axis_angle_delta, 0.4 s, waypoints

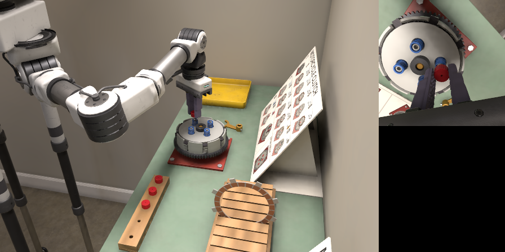R 648 134 127, 1 0 -100, -81 59 0, 20. Base. Camera 895 -813 685, -23 82 -53, 97 25 -3

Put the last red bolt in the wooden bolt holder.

position: -0.2 -2.4 3.7; rotation: -0.01 0.04 -1.00 11.1; gripper: 0.0
